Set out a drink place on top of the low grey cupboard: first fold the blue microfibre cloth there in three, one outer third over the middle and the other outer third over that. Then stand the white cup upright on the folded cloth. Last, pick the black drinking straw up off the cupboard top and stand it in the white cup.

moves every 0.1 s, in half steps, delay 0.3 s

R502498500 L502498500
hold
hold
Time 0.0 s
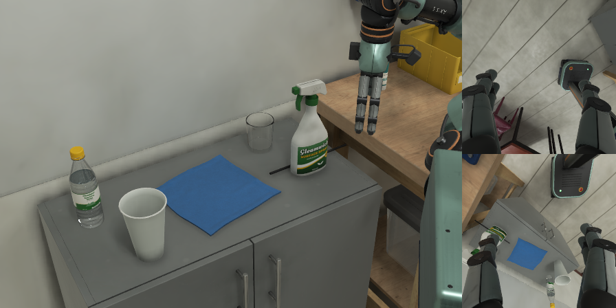C534 R562652507500600500474500403126t500425646i512574647m488574647e629628530 L462652287500600500526500597126t500575645i512426647m488426647e541608287

hold
R504500500
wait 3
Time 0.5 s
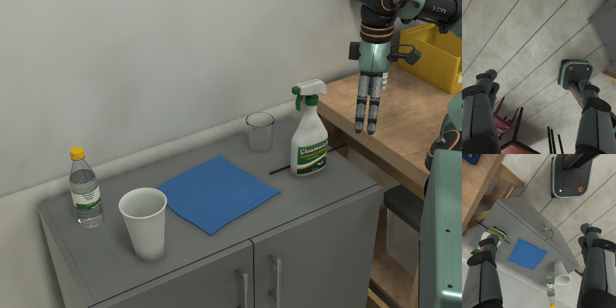C534 R561652507500600500474500403126t500425646i512574647m488574647e629628530 L462652287500600500526500597126t500575645i512426647m488426647e540608287

hold
R500498500500502502500t500501500i500499500m500499500
R484498505495506508500t500509500i500491500m500491500
R461496513491512513500t500512500i500488500m500488500
R432498521484520521500t500511499i500489499m500489499
R410502527480526528500t500508499i500490499m500490499
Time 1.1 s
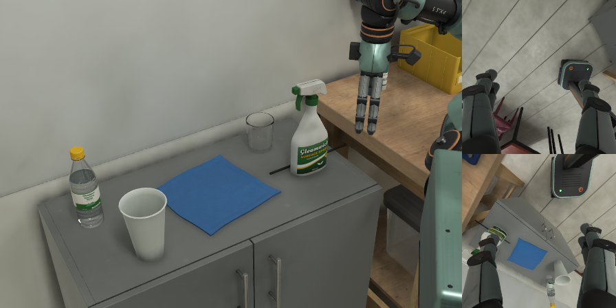C534 R561652507500600500474500403126t500425646i512573647m488573647e629629530 L462652287500600500526500597126t500575645i512426647m488426647e540608287

R399504530477526532500t500506500i500489500m500489500
R397506532475526532500t500506500i500488500m500488500
R399506530473524530500t500506500i500488499m500488499
R397508528471524532500t500507500i500488494m500488494
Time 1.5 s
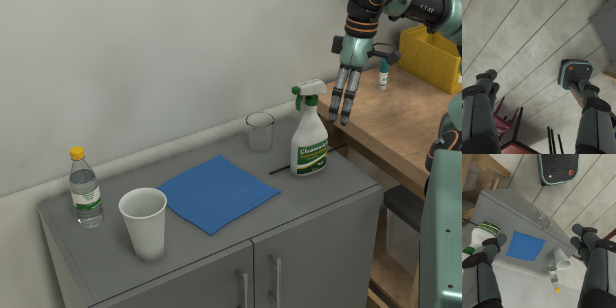C534 R548652511485599491463486408102t500439645i512559647m488559647e624632534 L462652287500600500526500597126t500575645i512426647m488426647e540608287

R399510528471522532500t500508500i500487488m500487488
R394514525469522534500t500509499i500487486m500487486
R398516526470522530500t500509495i500489490m500489490e471548510
R404516522470520530500t500509491i500490495m500490495e498508502
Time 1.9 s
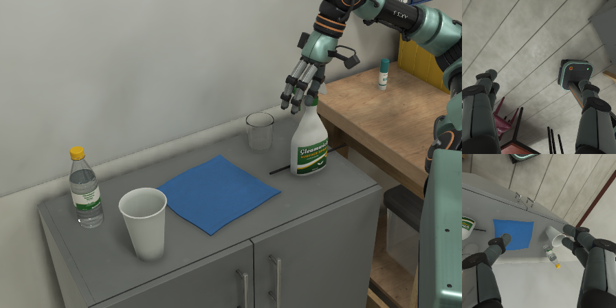C534 R526654517463590477453461421079t500447646i512543645m488543645e616641539 L462652287500600500526500597126t500575645i512426647m488426647e540608287

R404518522467520533500t500510489i500491499m500491499e504492498
R404524526463522535500t500512489i500488500m500488500e500504498
R403530528459524539500t500510493i500495500m500495500e478564504
R403534528457524541500t500507496i500495500m500495500e458624501
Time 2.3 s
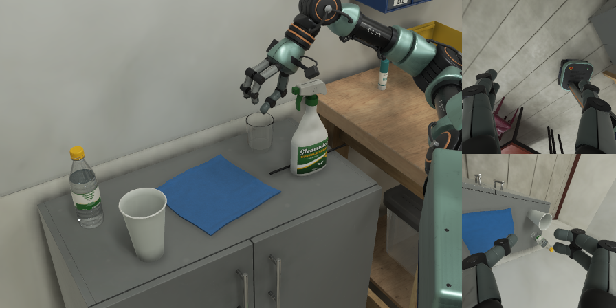C534 R506657522443575467453437438055t500457643i512529631m488529631e609652542 L462652287500600500526500597126t500575645i512426647m488426647e541608287

R408536525452526542500t500505499i500497500m500497500
R414538525448530544500t500505500
R432538525450532544500t500507500
R448538526450536542500t500506500
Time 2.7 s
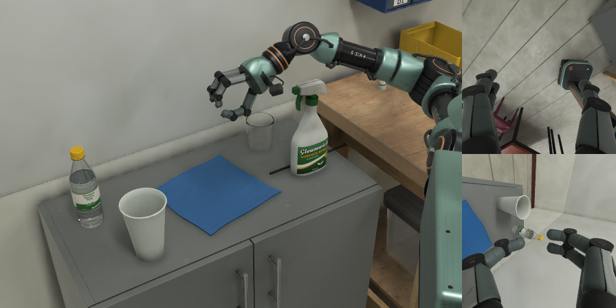C534 R483663527419544460467411470030t500472630i512519631m488519631e605664542 L463652287500600500526500597126t500575645i512426647m488426647e541608287

R466536529451540538500t500506500
R481534537449542536500t500501499i500499499m500499499
R494536544447544530500t500504498i500496498m500496498
R506538549448546524500t500501499i500499499m500499499
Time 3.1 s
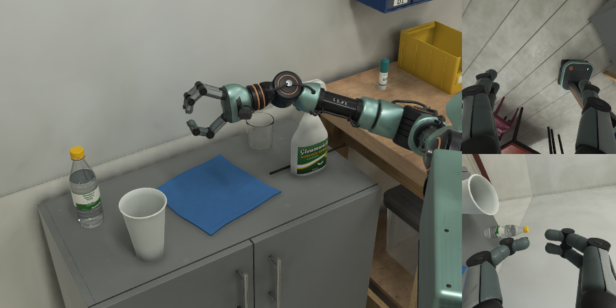C534 R467670533404503472494401510020t500479630i512516631m488516631e599688536 L462652287500600500526500597126t500575645i512426647m488426647e541608287

R516536549448546518500t500504499i500497499m500497499
R520538552449546510500t500501501i500502501m500502501
R520540548454540502500t500500501
R519536542460532499500
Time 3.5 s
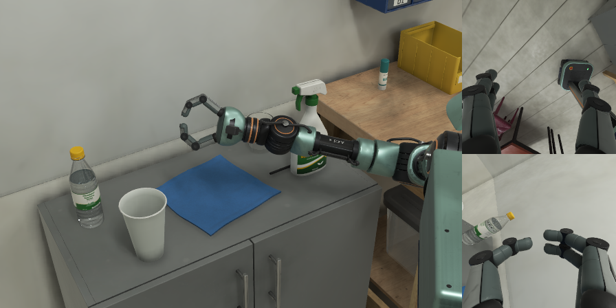C534 R464677543403477507524413543014t500482628i512514630m488514630e598705526 L462652287500600500526500597126t500575645i512426647m488426647e541608287

R514524529470522498500
R507512515
R504502502
hold
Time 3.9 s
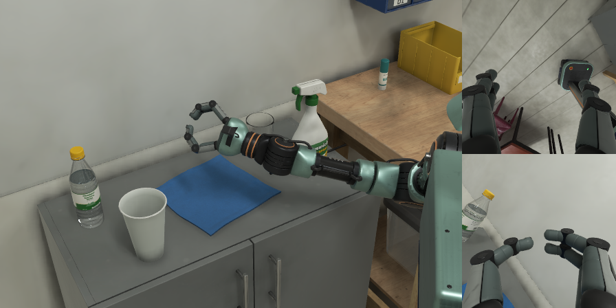C534 R468686554411482541542432560015t500483629i512516630m488516630e597712519 L462652287500600500526500597126t500575645i512426647m488426647e541608287

hold
hold
hold
R504494500
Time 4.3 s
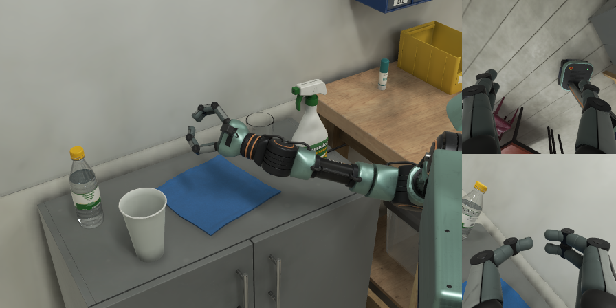C534 R469688556413485546544435562016t500483629i512516630m488516630e597713518 L462652287500600500526500597126t500575645i512426647m488426647e541608287

hold
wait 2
R507514513486510499500
R510530527470518496500
R511542535455524488500
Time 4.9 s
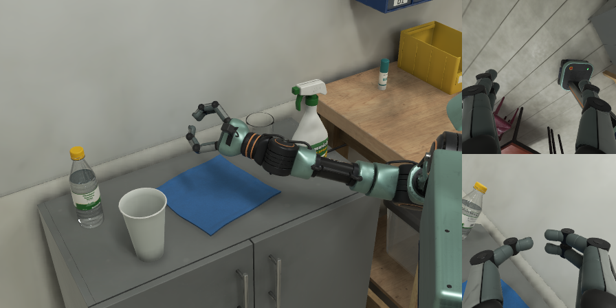C534 R469687556413485546544435562016t500483629i512516630m488516630e597713519 L462652287500600500526500597126t500575645i512426647m488426647e541608287

R513548539447528482500
R513550535444528475500
R513548533442526471500
R516542531444524471500
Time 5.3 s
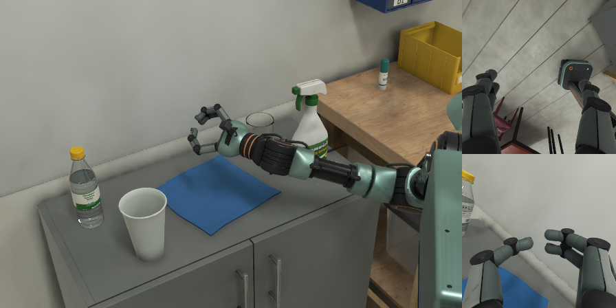C534 R470693561418499557549446568016t500483629i512516630m488516630e595714518 L462652287500600500526500597126t500575645i512426647m488426647e541608287

R520540532444522469500
R526536530443522465500
R532530531439524463500
R540526529439524463500
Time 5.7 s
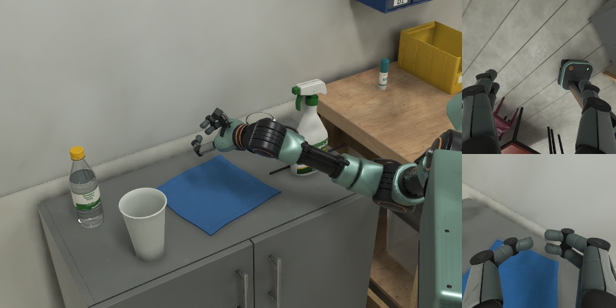C534 R473704568433538564554466577016t500483629i512516630m488516630e585712519 L462652287500600500526500597126t500575645i512426647m488426647e541608287

R548526528441522463500
R556526525441520463500
R563526521441520465500
R569530518442520469500
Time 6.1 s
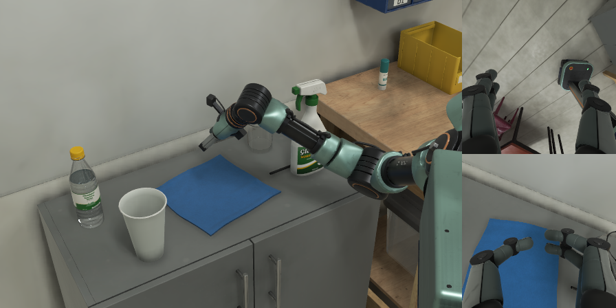C534 R480713574458577548561485578016t500483629i512516630m488516630e572703523 L462652287500600500526500597126t500575645i512426647m488426647e541608287

R569534516448516474500
R555530510463512483500
R540522507477508490500
R522510504488504495500
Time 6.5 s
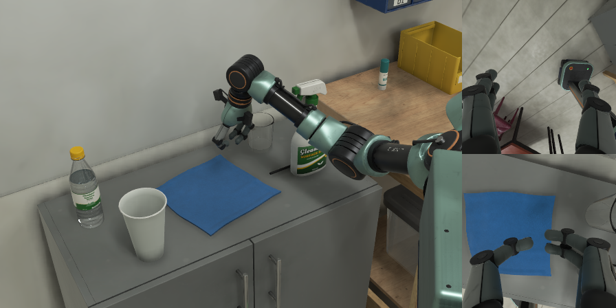C534 R493719578484598514570501571016t500483629i512516630m488516630e562691527 L462652287500600500526500597126t500575645i512426647m488426647e541608287

R508502501
hold
hold
R502500500
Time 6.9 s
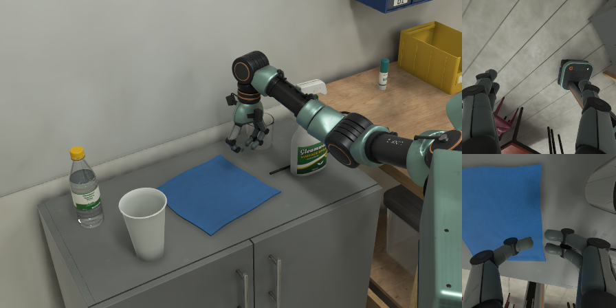C534 R501724579493600494575509566016t500483629i512516630m488516630e561686529 L462652287500600500526500597126t500575645i512426647m488426647e541608287

R504510498e498510498 L504508500e498510502
R502526498e498528498 L504526500e498526502
R502538500e496540498 L502540500e498540502
R502542500e496544500 L502542498e498542504
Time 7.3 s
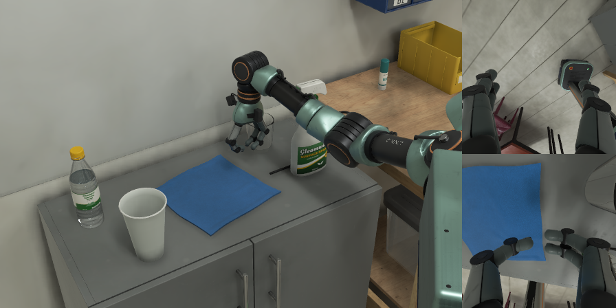C534 R501724579493600494575509566016t500483629i512516630m488516630e560686529 L462652287500600500526500597126t500575645i512426647m488426647e541608287

R502532500e496536500 L502534498e498534504
R502518498e496522498 L504520500e498520502
hold
hold
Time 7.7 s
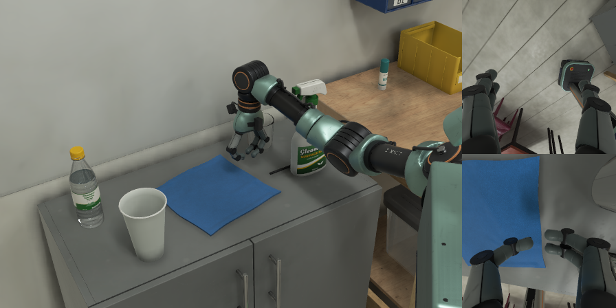C534 R501732579493600494575509566016t500483629i512516630m488516630e560693529 L462659287500600500526500597126t500575645i512426647m488426647e541616287

L502498498
hold
R502500500
R502504500
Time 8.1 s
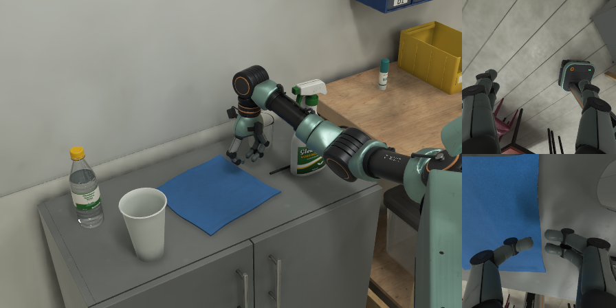C534 R501734579493600494575509566016t500483629i512516630m488516630e560696529 L463662287500600500526500597126t500575645i512426647m488426647e541618287

R502510498
R502520496
R502526494500498500500
R504526494
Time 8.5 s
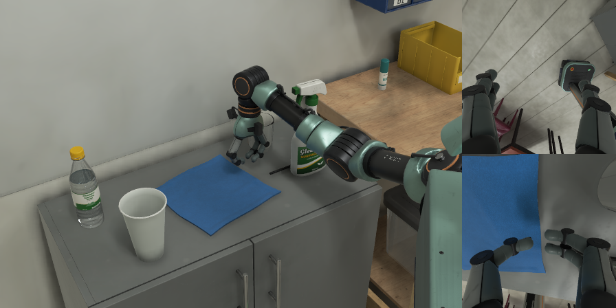C534 R501735579493600494575509566016t500483629i512516630m488516630e561696529 L462662287500600500526500597126t500575645i512426647m488426647e541618287

R502518496
R502510498502500500500
hold
hold
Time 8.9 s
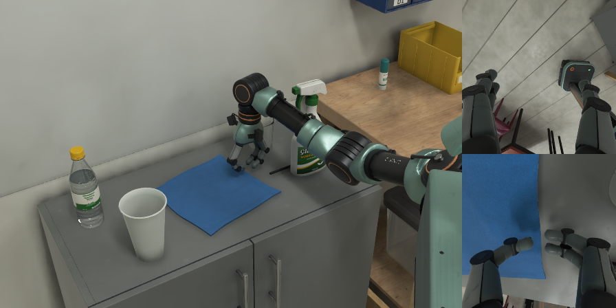C534 R501739579494600494574509566016t500483629i512516630m488516630e562698528 L462662287500600500526500597126t500575645i512426647m488426647e541618287

hold
R502500500
R504504500498500500500
R504506500
R502508500
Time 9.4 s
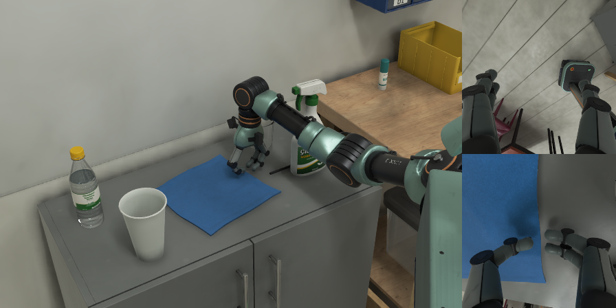C534 R502741578494600495574508566016t500483629i512516630m488516630e562699528 L462662287500600500526500597126t500575645i512426647m488426647e541618287

R500508500
R502508498
R502506498
R502508500
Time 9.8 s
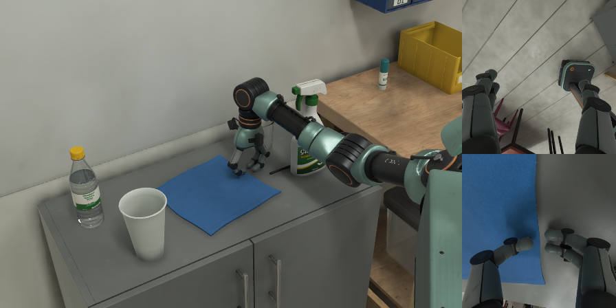C534 R502743579494600494574509566016t500483629i512516630m488516630e562699528 L462662287500600500526500597126t500575645i512426647m488426647e541618287

R502508500
R502498498
hold
hold
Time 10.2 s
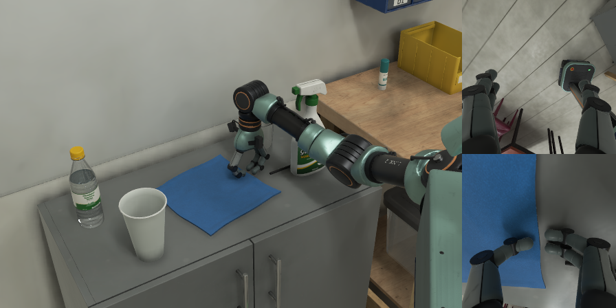C534 R502744578494600494574509566015t500483629i512516630m488516630e562699528 L462662287500600500526500597126t500575645i512426647m488426647e541618287

Rt500500501
hold
hold
Rt500505500i500495500m500495500
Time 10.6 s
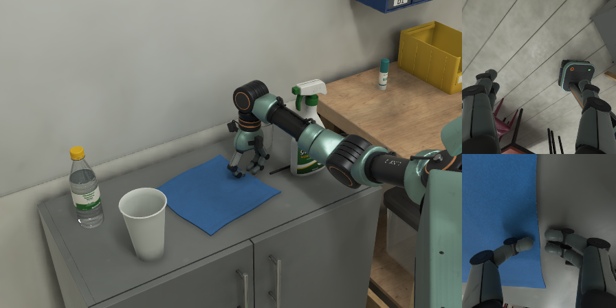C534 R502744578494600494574509566016t500483629i512516630m488516630e562700528 L462662287500600500526500597126t500575645i512426647m488426647e541618287

R502500500498500504500
Ri500495500m500495500
R502498500502500498500t500503500i500495500m500495500
R502498500509500489500t500503500i500495500m500495500
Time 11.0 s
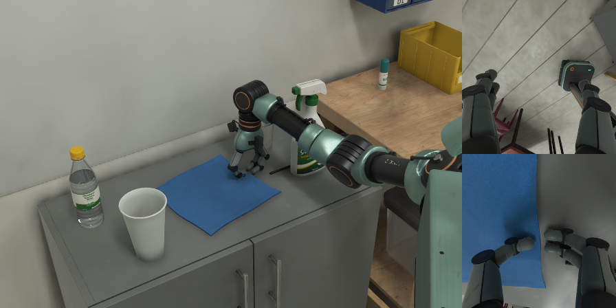C534 R502744578494600494574509566014t500484629i512515631m488515631e562700528 L462662287500600500526500597126t500575645i512426647m488426647e541618287

R500500498518500479500t500503500i500495500m500495500
R500500498524500474500t500504500i500495500m500495500
R498500496526500472500t500504500i500495500m500495500
R500502498524500472500t500499500i500494499m500494499
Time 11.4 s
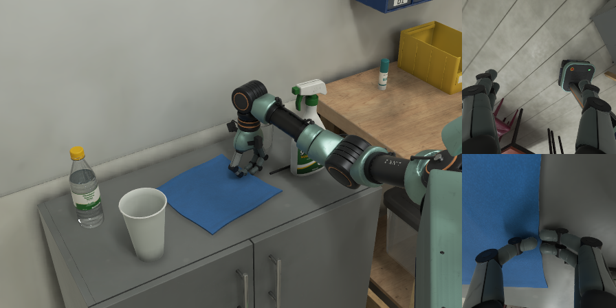C534 R502744579497600497575504566002t500489629i512508631m488508631e561700527 L463662287500600500526500597126t500575645i512426647m488426647e541618287

R500502498522500474500i500494499
R500504498518500477500t500503499i500498499m500498499
R502506498511500487500t500506497i500498498m500497497
Rt500508496i500497497m500496496
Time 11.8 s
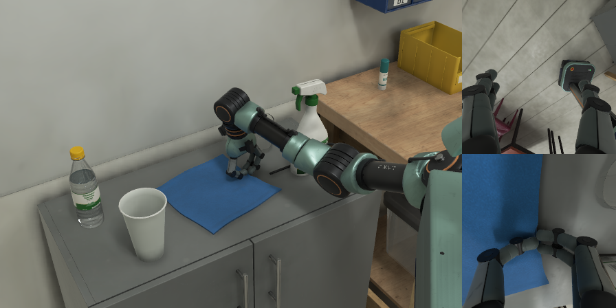C534 R502743579517597515573478565000t500490629i512503630m488504631e554701522 L462662287500600500526500597126t500575645i512426647m488426647e541618287

Rm500495497
hold
hold
Rt500505497
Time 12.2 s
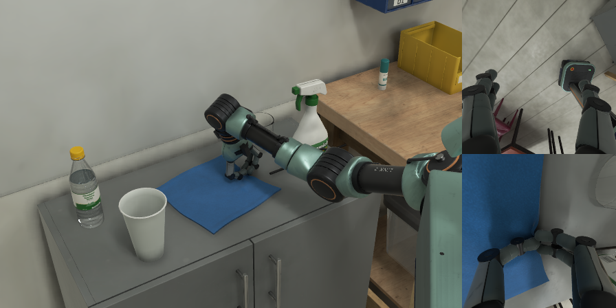C534 R502743578524595521571468563000t500493628i512502630m488503630e550702519 L462662286500600500526500597126t500575645i512426647m488426647e541618287

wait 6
R494496496
R487490487498500500500
R474482476496500504500
R467472467496500506500
R457468458496500506500
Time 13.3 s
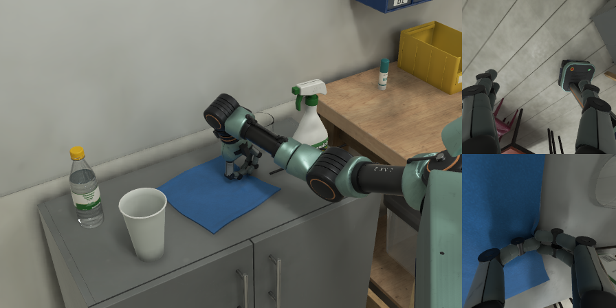C534 R501743578524595521571468563000t500493628i512502630m488503630e550702518 L462662287500600500526500597126t500575645i512426647m488426647e541618287

R454472454
R450484454498500502500
R451494456
R455508458
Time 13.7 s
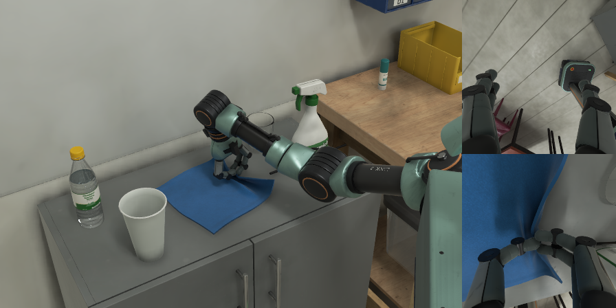C534 R493738570521596518572472564000t500493628i512502630m488503630e545699516 L462662287500600500526500597126t500575645i512426647m488426647e541618287

R463520465
R474522474
R485512485
R495504492
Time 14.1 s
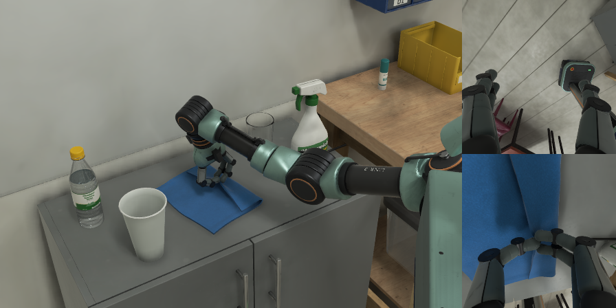C534 R482738561521596517572473564000t500493628i512502630m488503630e537696510 L462662287500600500526500597126t500575645i512426647m488426647e541618287

hold
R502500500
R502500500
hold
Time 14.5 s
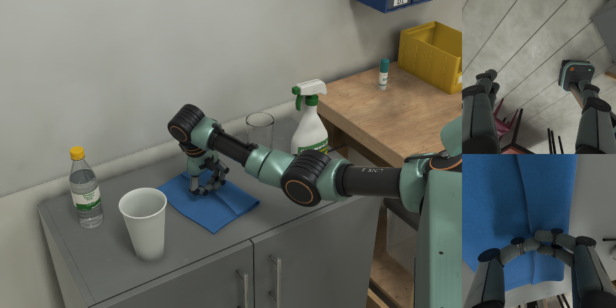C534 R479740558521596518572473564000t500493628i512502630m488503630e535695507 L462662287500600500526500597126t500575645i512426647m488426647e541618287

hold
hold
hold
R504500500
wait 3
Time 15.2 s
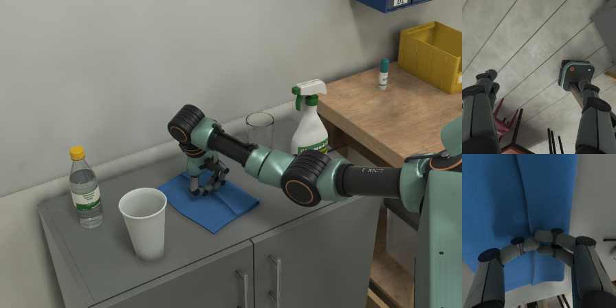C534 R479741558520596517572473564000t500493628i512502630m488503630e534695507 L462662287500600500526500597126t500575645i512426647m488426647e541618287

Rt500504498i500498499m500497498
Rt500499499i500504500m500503499
Rt500493500i500511500m500510500
Rt500490501i500513501m500512501
Rm500510501
hold
Rm500502500
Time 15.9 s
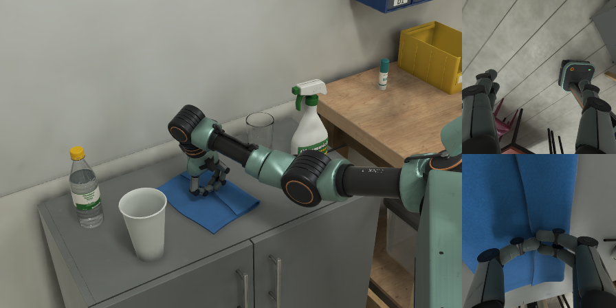C534 R479741558521596517572473564000t500491628i512506630m488506630e535695507 L462662287500600500526500597126t500575645i512426647m488426647e541618287

hold
hold
hold
R500486498
R498472496498498504500
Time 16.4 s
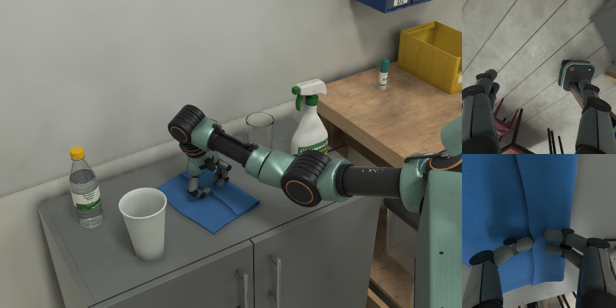C534 R479741558520596517572473564016t500482629i512516631m488516631e535695507 L462662287500600500526500597126t500575645i512426647m488426647e541618287

R490468495487496517500
R485474493475490530500
R485482487481468533500
R490490477496448530500
R492492471508434529500
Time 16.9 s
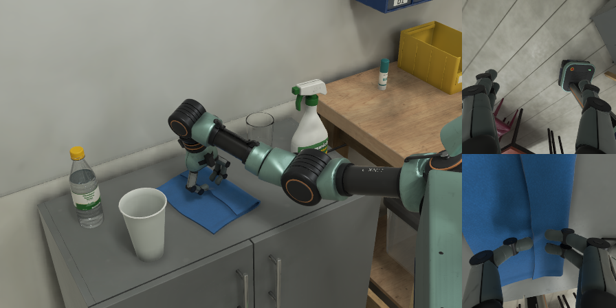C534 R478737557515598514572479566016t500482629i512516631m488516631e535695508 L462662287500600500526500597126t500575645i512426647m488426647e541618287

R494486469518426528500
R495482465526418526500
R495480465528414524500
R495482467528410520500
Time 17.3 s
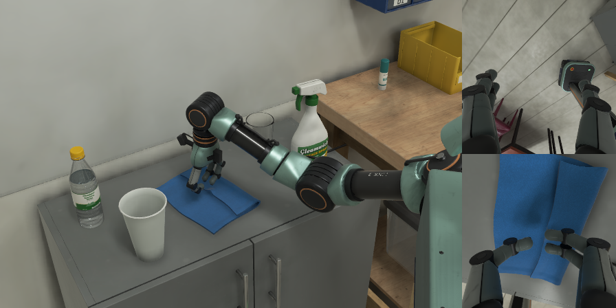C534 R474734553490599509549497587016t500482629i512516631m488516631e545705512 L462662287500600500526500597126t500575645i512426647m488426647e541618287

R492484473527410514500
R490488477523408508500
R485492483522408500500
R483496487521410492500
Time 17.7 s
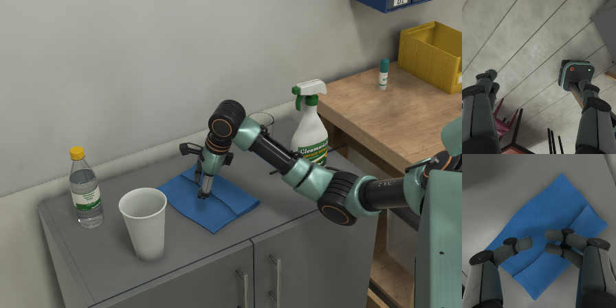C534 R472731547468594515499484599016t500482629i512516631m488516631e557715513 L462662287500600500526500597126t500575645i512426647m488426647e541618287

R481498488521408486500
R481502490522410480500
R478504494522410476500
R478506496522410472500
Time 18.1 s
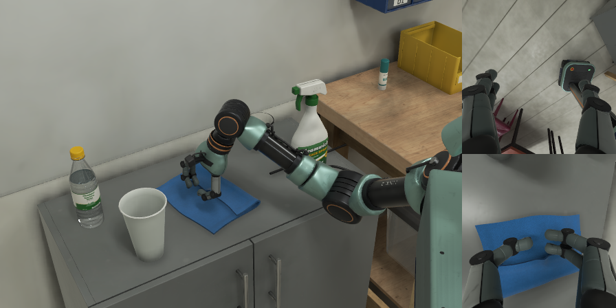C534 R468729542459591504434467567016t500482629i512516631m488516631e557714514 L462662287500600500526500597126t500575645i512426647m488426647e541618287

R480508498525412470500
R478510496525414468500
R478510496525414468500
R478508496522420472500
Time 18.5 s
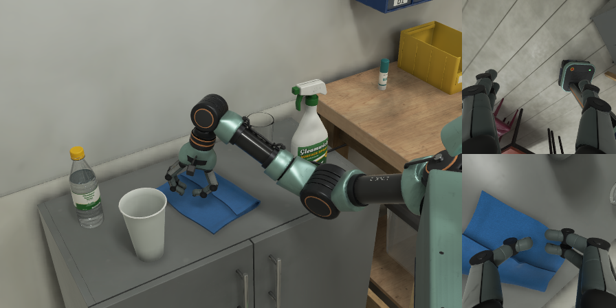C534 R464730540475597496403476508016t500482629i512516631m488516631e543706510 L462662287500600500526500597126t500575645i512426647m488426647e541618287

R484506497518438477500
R492504499511462485500
R500500500506484495500
R502498502502496500500
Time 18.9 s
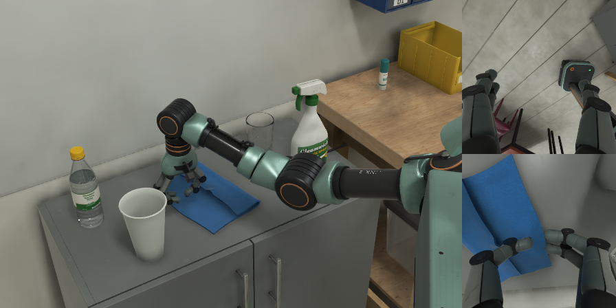C534 R460733540498600504415501448016t500482629i512516631m488516631e530692502 L462662287500600500526500597126t500575645i512426647m488426647e541618287

hold
hold
R502510500
R502520500500498502500
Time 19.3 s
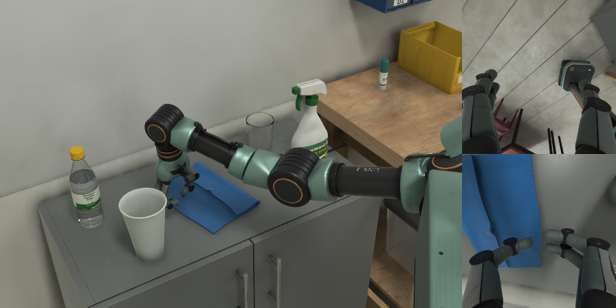C534 R458733540504599510426509434016t500482629i512516631m488516631e527688499 L462662287500600500526500597126t500575645i512426647m488426647e541618287

R502534500
R502540502500496502500
R502534500
R502522500
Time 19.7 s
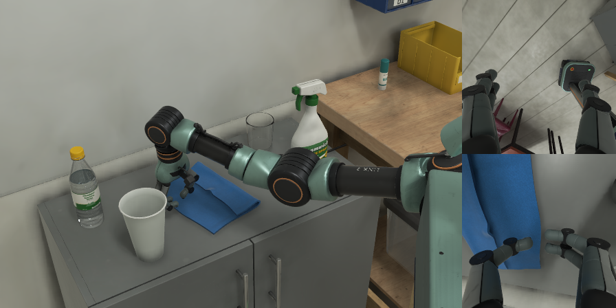C534 R458736540503599509426509434016t500482629i512516631m488516631e527689499 L462662287500600500526500597126t500575645i512426647m488426647e541618287

R502508500
hold
hold
R504502500
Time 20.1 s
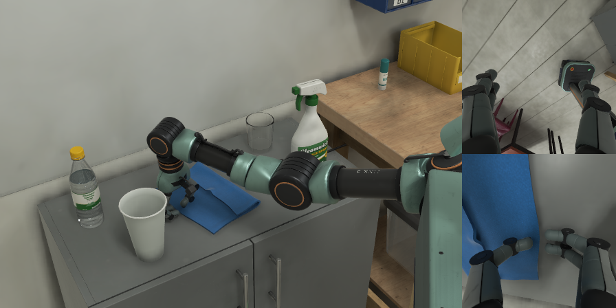C534 R458743540503600509427508432016t500482629i512516631m488516631e528691499 L462662287500600500526500597126t500575645i512426647m488426647e541618287

R504504500502498500500
R504508500
R502508498
R504508498
